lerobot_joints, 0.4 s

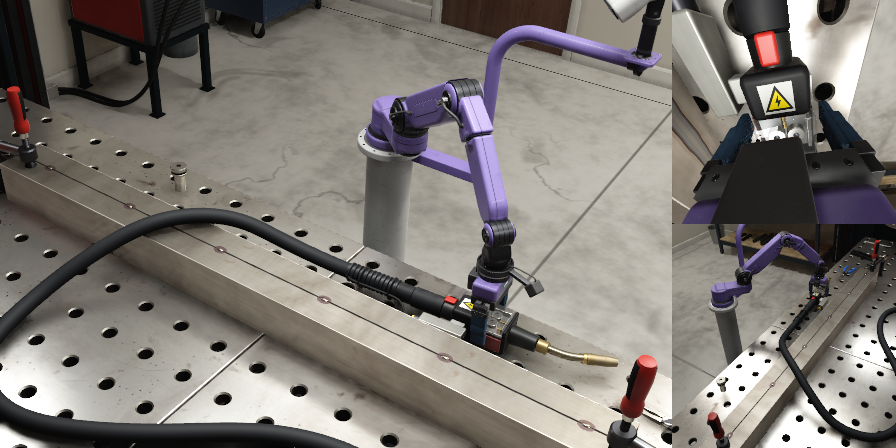R joints -49 -3 52 84 2 43 136, 363 464 41, 0 3 -100, -100 -8 0, 94. Camera 1599 945 1186, -67 -46 -58, -58 82 2
{"j1.pos": -48.9, "j2.pos": -3.4, "j3.pos": 51.5, "j4.pos": 84.2, "j5.pos": 1.9, "j6.pos": 43.0, "j7.pos": 136.1, "grip.pos": 100}

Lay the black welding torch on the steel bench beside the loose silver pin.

{"j1.pos": -48.9, "j2.pos": -3.4, "j3.pos": 55.0, "j4.pos": 83.6, "j5.pos": 2.0, "j6.pos": 40.1, "j7.pos": 136.0, "grip.pos": 100}
